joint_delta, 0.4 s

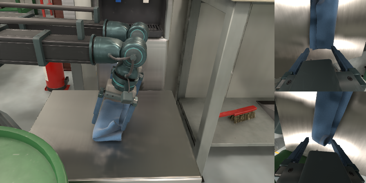R joints 50 95 97 -1 -107 -95, 382 -575 487, -21 21 -96, 67 -68 -30, 80. L joints -54 227 233 2 -103 -80, 514 -488 484, -17 17 -97, -69 68 24, 80. Torso joints 227. Camera 56 -971 909, 64 57 -52, 68 -74 3

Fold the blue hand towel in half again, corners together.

R499507507500500501500 L501501501495529499501
